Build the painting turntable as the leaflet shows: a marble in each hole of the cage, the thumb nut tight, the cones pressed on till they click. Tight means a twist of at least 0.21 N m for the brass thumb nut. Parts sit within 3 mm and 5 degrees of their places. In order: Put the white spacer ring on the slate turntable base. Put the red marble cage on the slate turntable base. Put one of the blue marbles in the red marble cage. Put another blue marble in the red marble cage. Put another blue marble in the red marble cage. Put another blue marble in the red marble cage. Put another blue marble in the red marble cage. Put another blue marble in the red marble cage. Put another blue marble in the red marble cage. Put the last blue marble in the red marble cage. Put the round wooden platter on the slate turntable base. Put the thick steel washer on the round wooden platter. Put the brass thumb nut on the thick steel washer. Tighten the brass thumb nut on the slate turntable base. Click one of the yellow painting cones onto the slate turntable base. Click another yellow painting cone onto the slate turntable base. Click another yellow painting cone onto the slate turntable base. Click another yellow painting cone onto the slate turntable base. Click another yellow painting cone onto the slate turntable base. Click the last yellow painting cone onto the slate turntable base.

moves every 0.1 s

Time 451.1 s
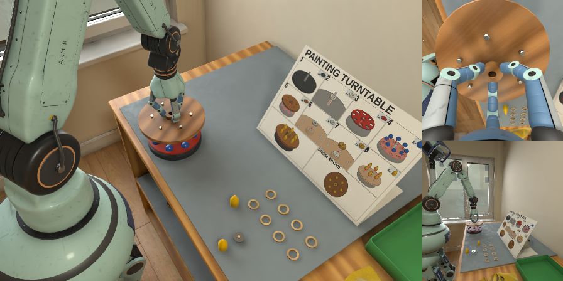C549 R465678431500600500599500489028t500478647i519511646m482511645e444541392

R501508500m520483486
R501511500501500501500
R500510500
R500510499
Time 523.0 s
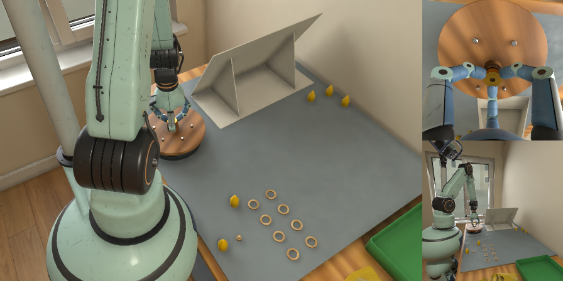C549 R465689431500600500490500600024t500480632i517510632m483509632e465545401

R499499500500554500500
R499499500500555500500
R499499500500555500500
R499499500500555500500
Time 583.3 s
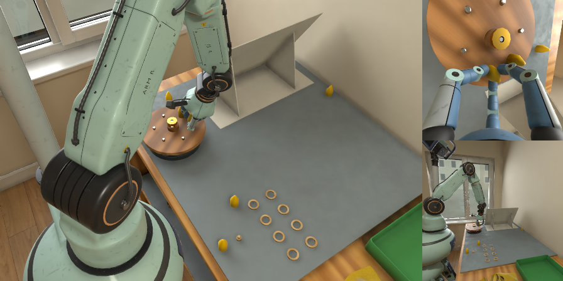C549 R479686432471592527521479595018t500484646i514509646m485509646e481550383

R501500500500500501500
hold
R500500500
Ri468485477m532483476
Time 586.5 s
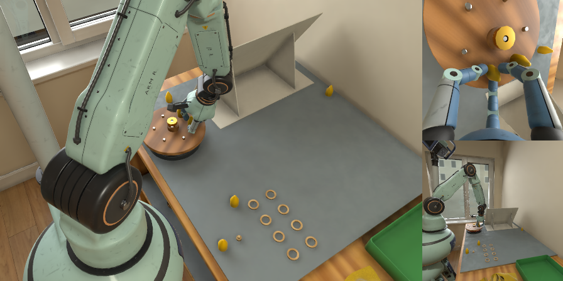C549 R480688432470592527520479596024t500481646i518509647m483511646e482552384

R507475501500500499500t500493500i506504500m494503500
R524476503500501497500i505503500m496502500
R542485507499502495500t500497501i502502500
R551492509498502493500
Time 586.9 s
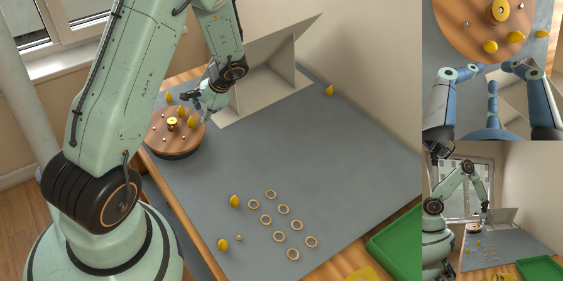C549 R493679434476593527520478595035t500475646i522512647m478513646e482547378

R551496510498502492500
R551497511498503492500
R551498511498503491500
R551498511499503490500
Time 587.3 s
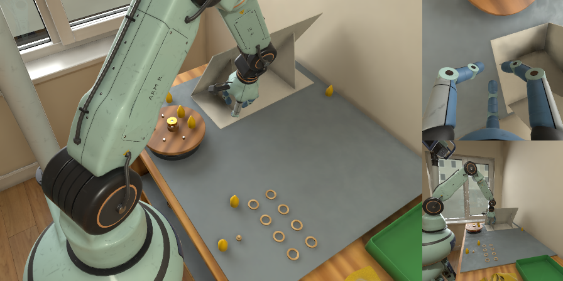C549 R516678438488596524521479595035t500475647i522513647m478513646e488551379

R552498511499503490500
R553499511498503491500
R552500511499503491500
R552501511499502490500
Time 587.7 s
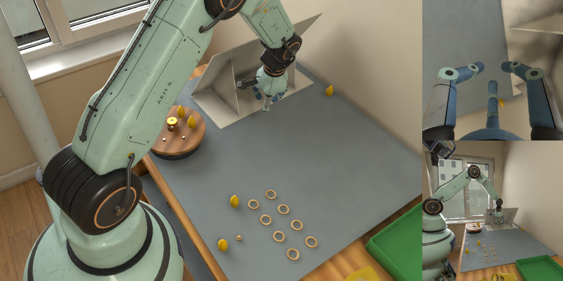C549 R539678442502597522522478595035t500475647i522513647m478513646e494557380

R552501510499502490500
R550500510499503492500
R549500510499503492500
R542500508500502494500
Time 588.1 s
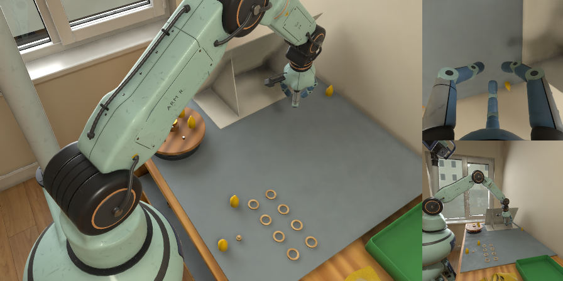C549 R561678446513597520523478595035t500475647i522513647m478513646e501566383

R532499506500501495500
R518499503
R506500502
hold
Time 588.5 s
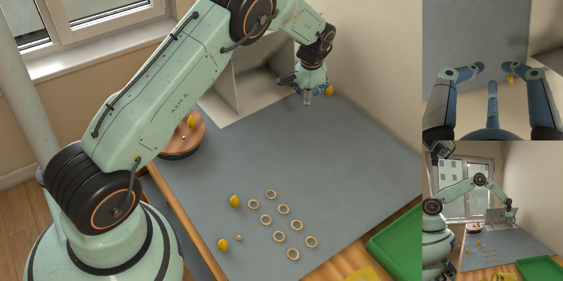C549 R568677447517597520523477595035t500475647i522513647m478513646e504570384

hold
hold
B503504500
B507512500
B512520500
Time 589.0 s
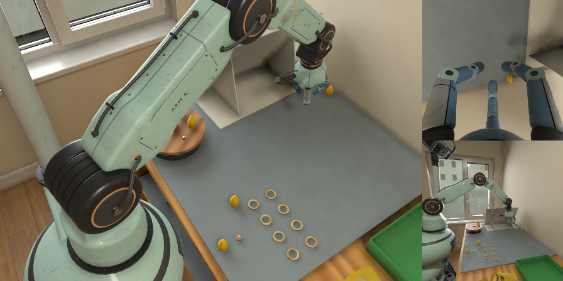C549 R568677448517597520523476595035t500475647i522513647m478513646e504570386

B515526501
B518529501
B519531501
B518530500
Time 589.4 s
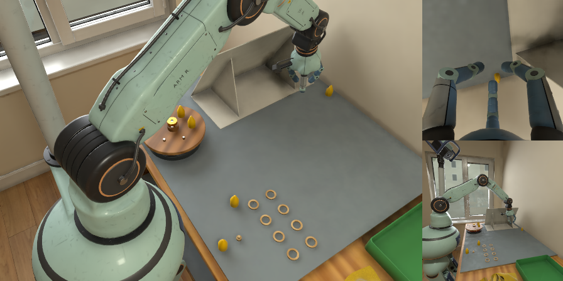C549 R568677464517597520522477595035t500475647i522513647m478513646e504570401

B516527500
B513521501
B509514501
hold
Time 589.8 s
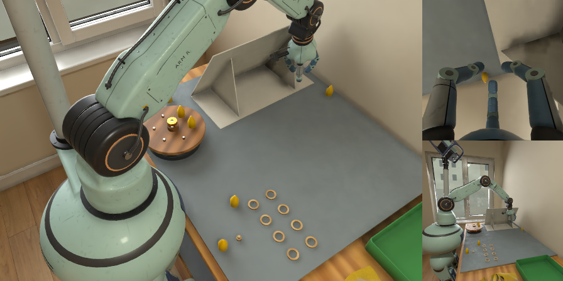C549 R568678476517597519522477595035t500475647i522513647m478513646e504570412

hold
hold
hold
hold
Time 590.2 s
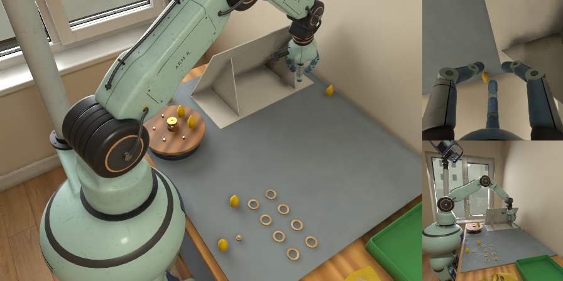C549 R568677475517597520522477595035t500475647i522513647m478513646e504570412

hold
hold
hold
R513503502500501498500
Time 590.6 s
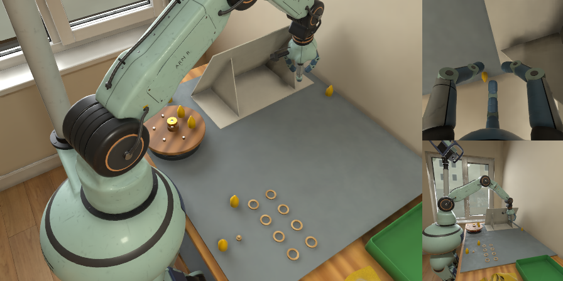C549 R568677475517597520522477595035t500475647i522513647m478513646e504570412

R527507505500501496500
R538510506499502493500
R543511507499503491500
R544513507500503490500
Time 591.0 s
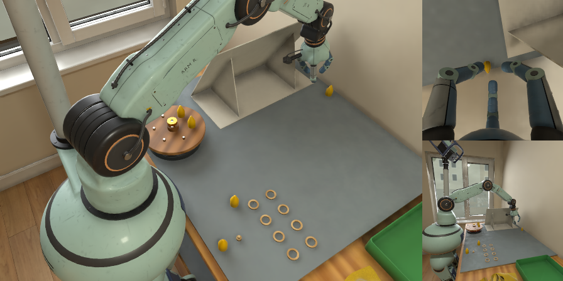C549 R583681477526595518523476594035t500475647i522513647m478513646e510581414

R542515507500503490500
R531518505500502492500
R519520502500502495500
R509512500500501497500
